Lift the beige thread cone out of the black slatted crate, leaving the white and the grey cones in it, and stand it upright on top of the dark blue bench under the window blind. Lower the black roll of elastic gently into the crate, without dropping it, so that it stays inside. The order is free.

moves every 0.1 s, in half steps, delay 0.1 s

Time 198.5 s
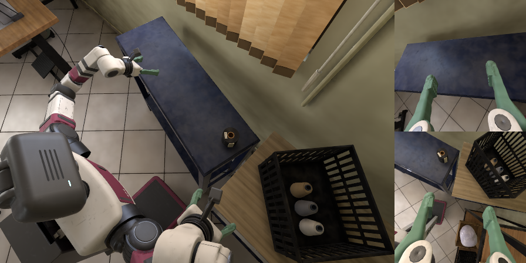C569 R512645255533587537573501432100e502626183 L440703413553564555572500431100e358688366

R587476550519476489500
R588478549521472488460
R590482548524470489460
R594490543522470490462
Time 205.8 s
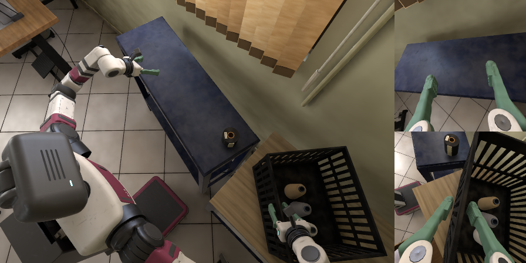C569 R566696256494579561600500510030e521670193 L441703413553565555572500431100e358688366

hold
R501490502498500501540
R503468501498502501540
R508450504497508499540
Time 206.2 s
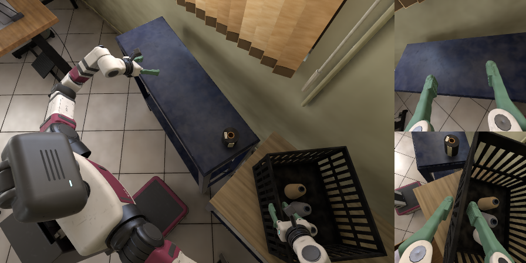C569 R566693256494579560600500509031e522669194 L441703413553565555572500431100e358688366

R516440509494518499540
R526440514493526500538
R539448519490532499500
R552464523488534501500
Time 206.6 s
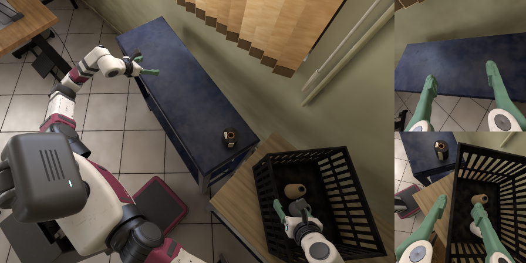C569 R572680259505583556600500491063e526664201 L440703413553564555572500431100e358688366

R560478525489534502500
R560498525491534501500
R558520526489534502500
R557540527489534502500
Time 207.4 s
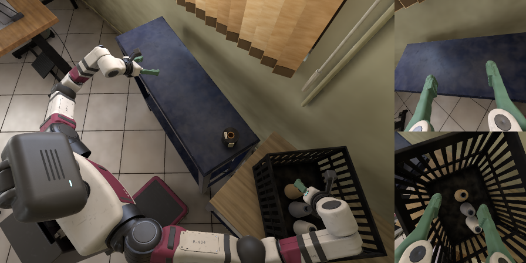C569 R596693271523591535582501443075e533664228 L440703413553565555572500431100e358688366

R537562519494526502500
R526556514496518501500
R516548509497512499500
R509534503
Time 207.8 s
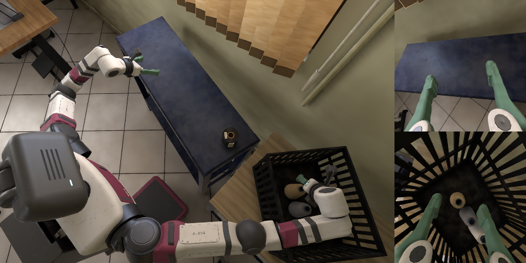C569 R602705275526592528573501432075e533663236 L441703413553565555572500431100e358688366

R504516499
hold
hold
hold
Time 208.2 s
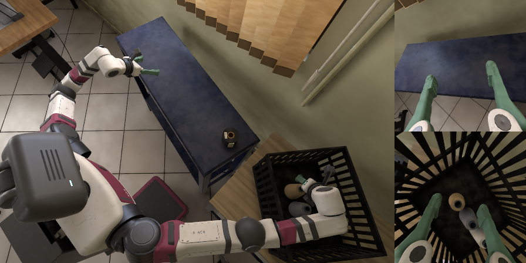C569 R602707275526592528573500432075e533664237 L441703413553565555572500431100e358688366

hold
R500502500
R502502499
R502502499
hold
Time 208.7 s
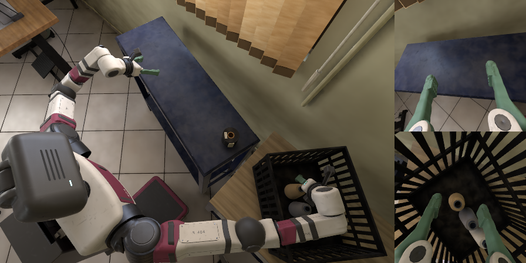C569 R603707275526592528573500432075e533664237 L441703413553565555572500431100e358688366

hold
R497520499500498500500
R497542499500494500500
R499556498500494500500
R499558498500496500500
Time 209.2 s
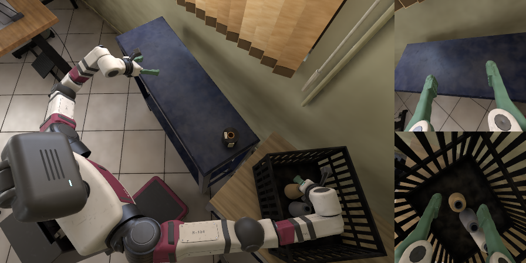C569 R602713275526592529575500434075e533668237 L440703413553565555572500431100e358688366

R500552500
R500544500
R500532500
R499524498
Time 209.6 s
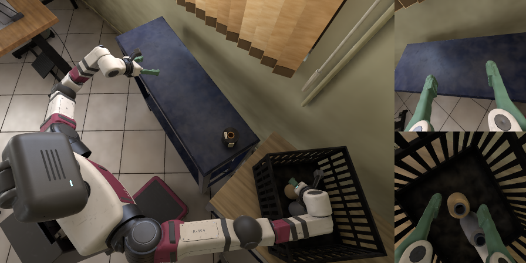C569 R602725274525592529576500435075e532670238 L441703413553565555572500431100e358688366

R500512500
R500504500
hold
hold
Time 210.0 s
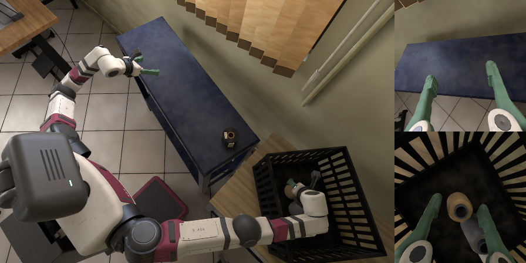C569 R602727274525592529576500435075e532671239 L441703413553565555572500431100e358688366

R500498500500500500460
R500498500500500500460
R500500500500500500460
hold
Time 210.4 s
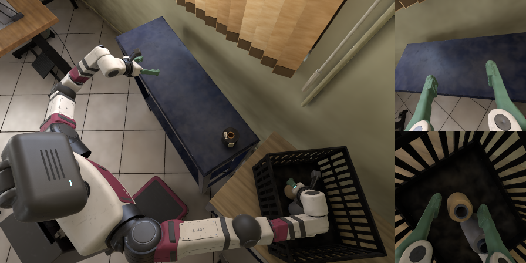C569 R602727274525592529576500434073e532671239 L440703413553565555572500431100e358688366

R500500500500500500460
R500500500500500500464
hold
hold
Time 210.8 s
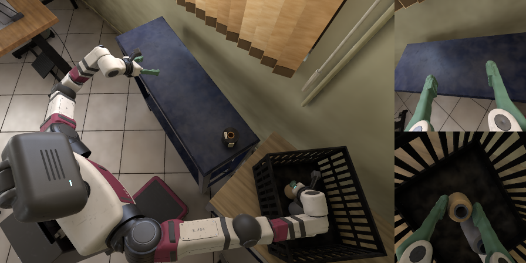C569 R602727275525592529576500434048e532671239 L441703413553565555572500431100e358688366

hold
hold
hold
hold
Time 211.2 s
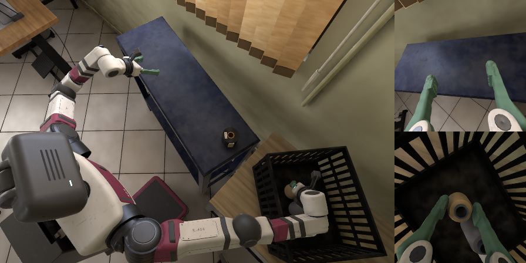C569 R602727275525592529576500434047e532671239 L441703413553565555572500431100e358688366

R499494498 L500496500
R499482498e499486498 L500484500e500484500
R500464500e500464500 L500466500e499466498
R498450501e500454500 L497454499e500454500
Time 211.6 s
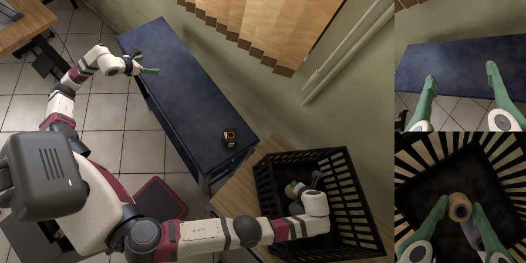C569 R602723274525592529576500434047e532667239 L441699413553565555572500431100e358684366

R497446499e501456497 L496448498e499452503
R499446498e501458497 L497448499e499454503
R500456500e501462497 L500458500e500460500
R500466500e500462500 L501466502e501466497
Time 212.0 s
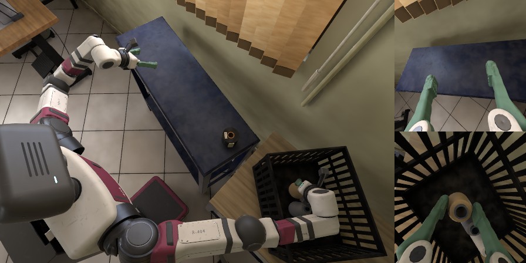C569 R602712274525592529575500434047e532658238 L440688413553565555572500431100e358674367

R500478500e499464506 L500478500e499472496
hold
R498496501
hold
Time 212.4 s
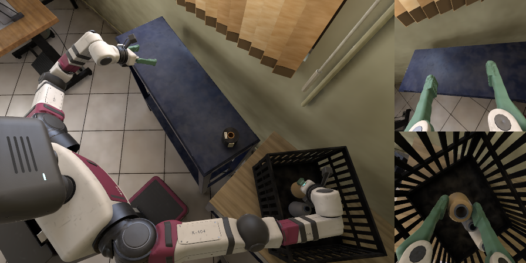C569 R602709274525592529576500434047e532653239 L441685413553565555572500431100e358670366

hold
L500498500
R499488498
R496464498502498499500
R490438499504496495500
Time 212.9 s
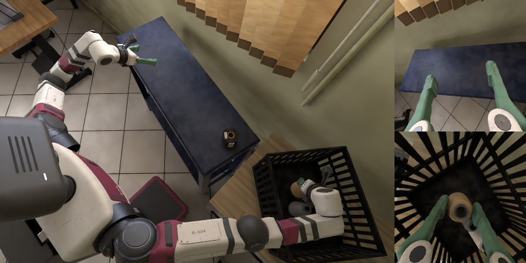C569 R602707274525592529576500435047e532654237 L441685413553565555572500431100e358670366

R482420502509496492500
R474408505513494491500
R467402508515490490500
R463402513517490489500
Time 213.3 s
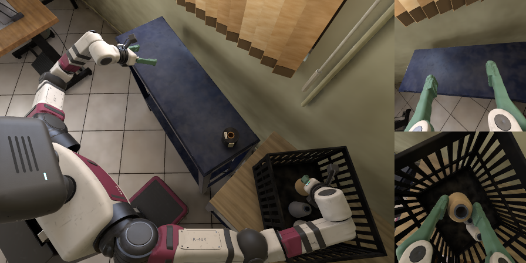C569 R598689275530588537578499438047e531657225 L441685413553565555572500431100e358670366

R460406522518490488500
R457410533520488487500
R454416543521486488500
R449424553519486489500
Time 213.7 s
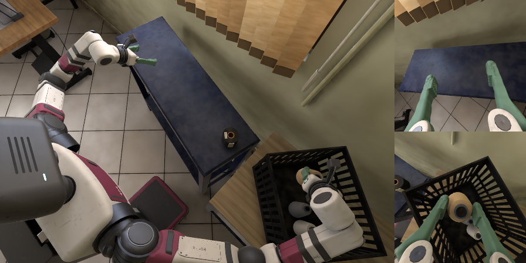C569 R589669281535579551583499444047e531654218 L441685413553565555572500431100e358670366

R445438566518486491500
R442456575516486492500
R439476582514486493500
R440496583511486495500
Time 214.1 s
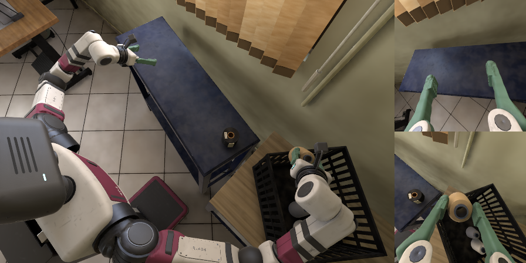C569 R577658296534569563588500453047e531656222 L441685413553565555572500431100e358670366

R441514580508488497500
R441528578506488498500
R442540575503488501500
R444546571500488500500
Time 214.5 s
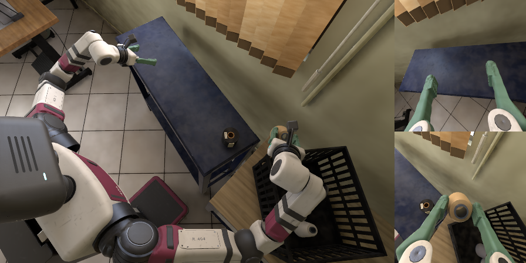C569 R564662314530565570592500461047e529665234 L441685413553565555572500431100e358670366

R445550568498488501500
R445554566495488503500
R447558564492488503500
R448560563489488502500
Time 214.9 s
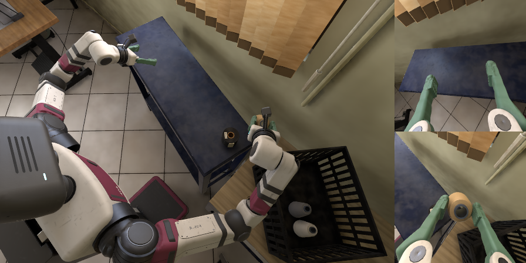C569 R551674329523567570595500469047e523675248 L441685413553565555572500431100e358670366

R447560562488488503500
R446560560486488504500
R445562558482488505500
R445562558479488504500
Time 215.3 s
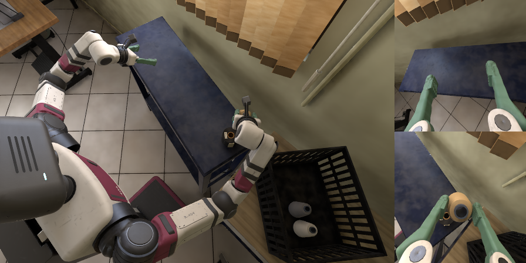C569 R540688343514575564598500478047e514680262 L441685413553565555572500431100e358670366

R447562557479488504500
R449562553476488504500
R453562548478490503500
R457560541479490502500
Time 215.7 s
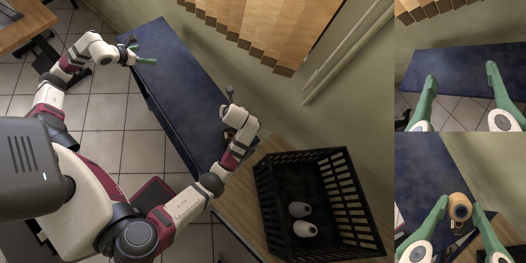C569 R528703356506586551599500488047e505678276 L441685413553565555572500431100e358670366

R467558529484492501500
R478556522488494501500
R487552513491496501500
R493546507
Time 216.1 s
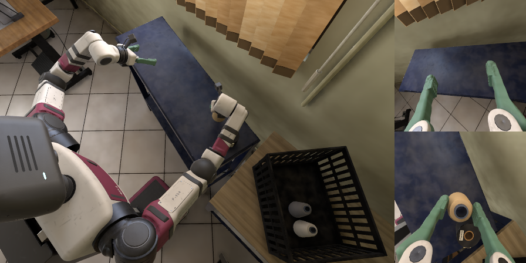C569 R521717362503592540600500494047e501673284 L440685413553565555572500431100e358670366

R496538505498500501500
R498532501
R500522500
R502514499
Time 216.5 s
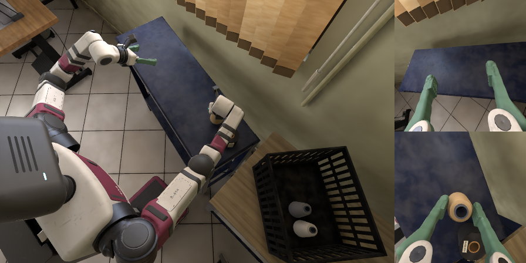C569 R520725363502592538600500494047e500672285 L441685413553565555572500431100e358670366

hold
R501500497
hold
hold
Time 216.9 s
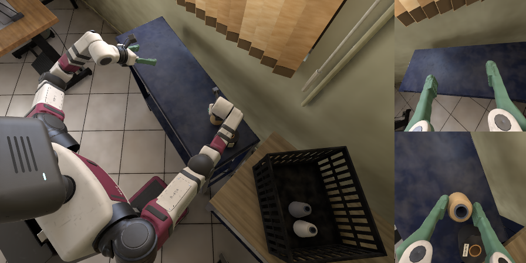C569 R520726363502592538600500494047e500672285 L440685413553565555572500431100e358670366

R500502500500500500523
hold
hold
hold
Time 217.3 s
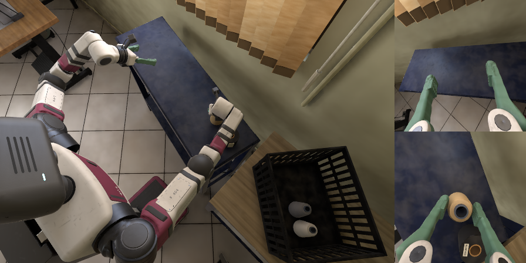C569 R520726363502592538600500494047e500672285 L440685413553565555572500431100e358670366

hold
hold
hold
hold
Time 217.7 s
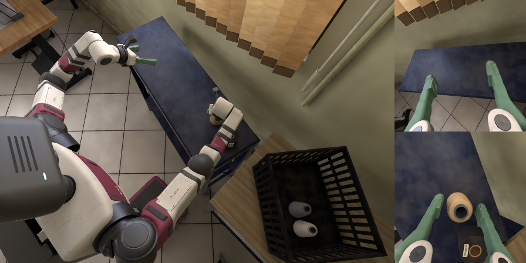C569 R520727363502592538600500494070e500672285 L441685413553565555572500431100e358670366

hold
hold
R502480499500500500530
R503462498
R509450489497500499500
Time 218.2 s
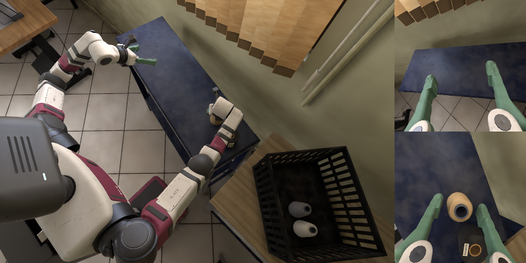C569 R520724363502592539600500494070e500672285 L441685413553565555572500431100e358670366

R517446474494500499500
R523458448491500501500
R529476428485502503500
R535498426485504503500
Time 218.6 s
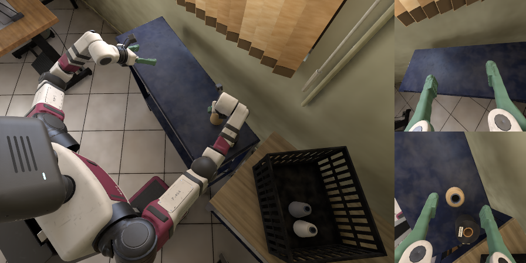C569 R524714355503594534600500494095e504675280 L440685413553565555572500431100e358670366

R539516433487504502500
R536524442487502502500
R528524452488502501500
R519524463493502500500
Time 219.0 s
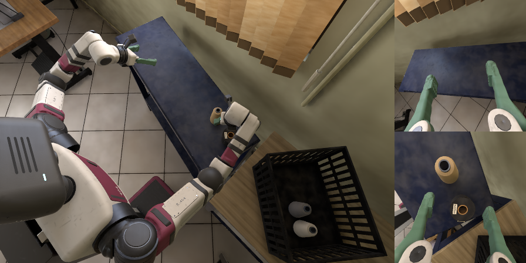C569 R533717341502597524600500491100e508678273 L441685413553565555572500431100e358670366

R514522474496502501500
R507514486
hold
hold
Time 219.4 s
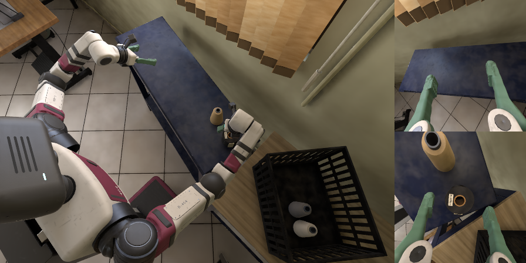C569 R535721337502598522600500490100e509679271 L441685413553565555572500431100e358670366

hold
R500516500
R500534500
R500544500
R502544499
